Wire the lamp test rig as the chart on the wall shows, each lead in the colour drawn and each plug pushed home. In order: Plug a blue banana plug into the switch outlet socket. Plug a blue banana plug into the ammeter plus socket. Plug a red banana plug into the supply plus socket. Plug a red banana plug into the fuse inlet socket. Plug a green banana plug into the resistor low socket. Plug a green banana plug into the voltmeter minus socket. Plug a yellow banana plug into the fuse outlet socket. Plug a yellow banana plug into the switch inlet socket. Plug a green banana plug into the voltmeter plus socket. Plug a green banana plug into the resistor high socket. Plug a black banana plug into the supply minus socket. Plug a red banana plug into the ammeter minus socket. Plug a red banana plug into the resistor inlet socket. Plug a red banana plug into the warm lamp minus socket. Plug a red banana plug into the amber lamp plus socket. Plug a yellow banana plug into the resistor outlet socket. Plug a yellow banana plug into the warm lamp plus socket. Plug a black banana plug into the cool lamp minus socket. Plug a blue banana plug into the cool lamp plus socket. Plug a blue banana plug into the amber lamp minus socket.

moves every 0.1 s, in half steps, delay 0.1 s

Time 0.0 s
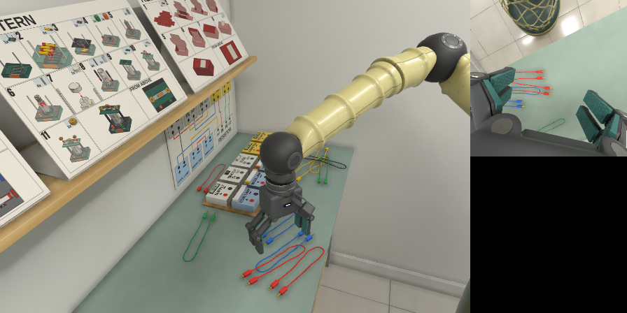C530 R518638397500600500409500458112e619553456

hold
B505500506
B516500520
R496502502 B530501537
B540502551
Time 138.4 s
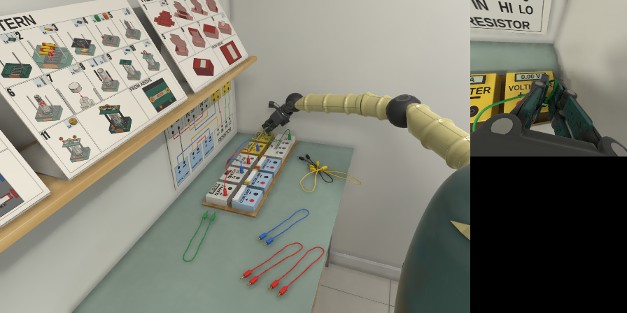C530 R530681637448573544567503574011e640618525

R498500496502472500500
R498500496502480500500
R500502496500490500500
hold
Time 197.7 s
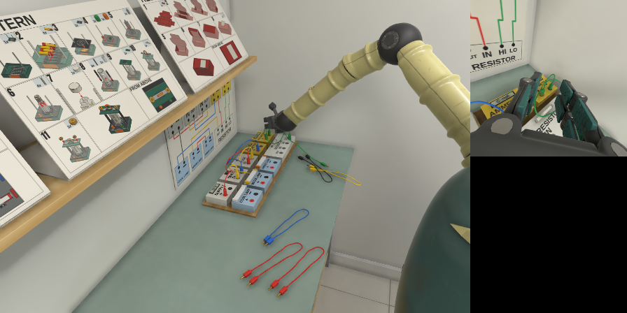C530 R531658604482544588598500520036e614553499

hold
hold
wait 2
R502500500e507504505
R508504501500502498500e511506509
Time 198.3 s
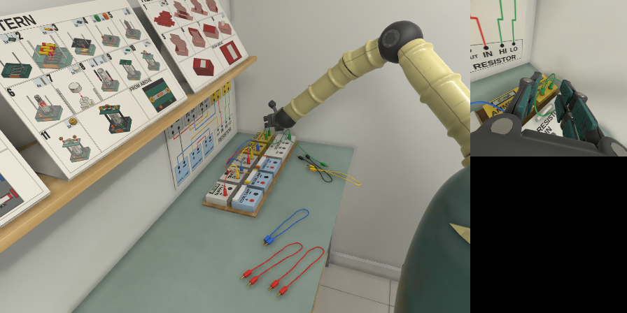C530 R531658604482546587598500520036e615553499

R516512502498504496500e513508511
R522516502495506492500e520512514
R528520501493506491500e526516517
R534524502491508489500e532520521
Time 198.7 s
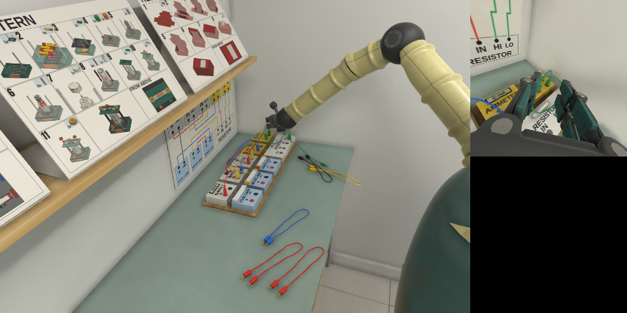C530 R534660605486548587598497518036e617554501

R540530502487508487500e537524524
R546534499484508486500e543524526
R552538495480508484500e547528527
R555542490478506482500e551532527
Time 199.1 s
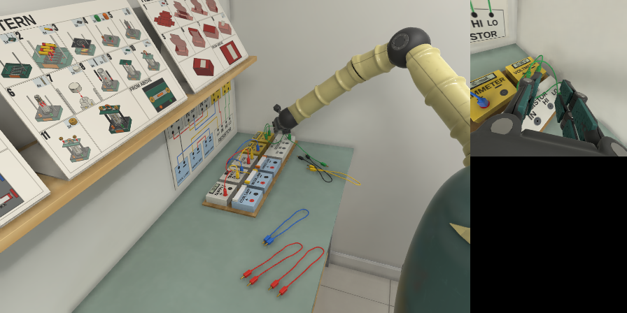C530 R543667605496557582599489512036e625559507

R557544488474504483500e555534526
R559544484470504483500e557536526
R560544478466502483500e559538526
R557542470462498484500e563540524
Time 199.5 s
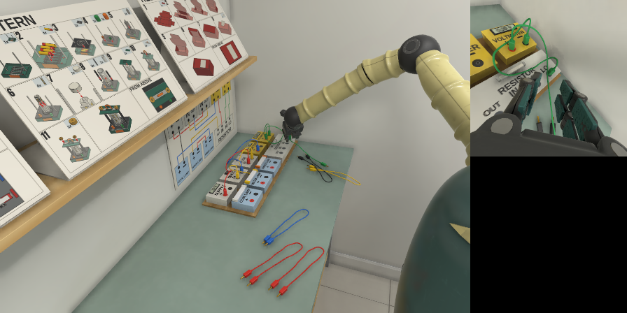C530 R558678602509574567597477512036e641569514

R555538466460494486500e562538520
R553536464461492488500e562540518
R548532463459490492500e562540516
R544526459459488496500e562536512
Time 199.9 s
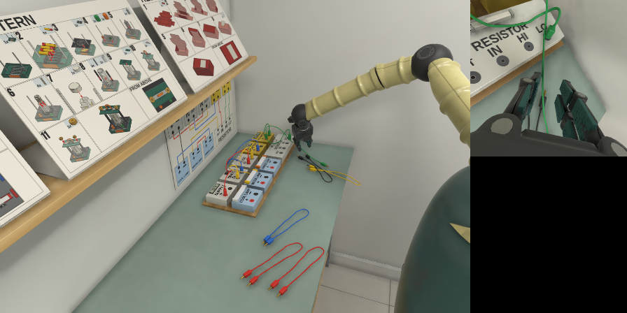C530 R570686595514589544593473525036e654577518

R538520460462486498500e561536508
R534512462464484502500e555534506
R528508465466484504500e551532505
R525504467470486505500
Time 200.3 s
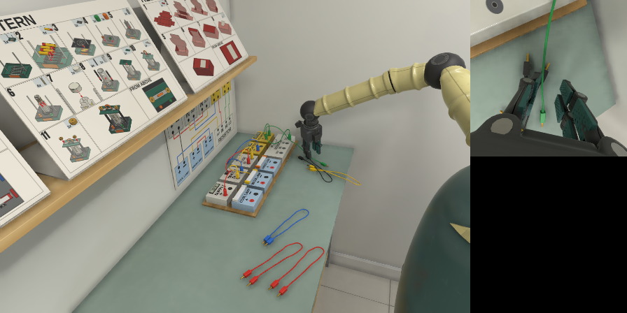C530 R577690587512597521589480540036e664583519

R521502472475486507500
R517500474479488508500
R512496481483490506500
R508496485486492503500
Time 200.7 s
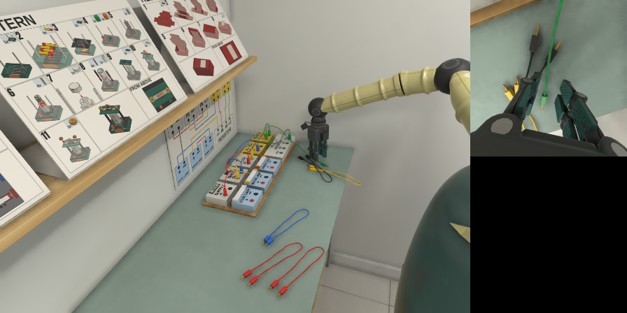C530 R582691581505600503585494552036e673588519

R505498489490496503500
hold
hold
hold
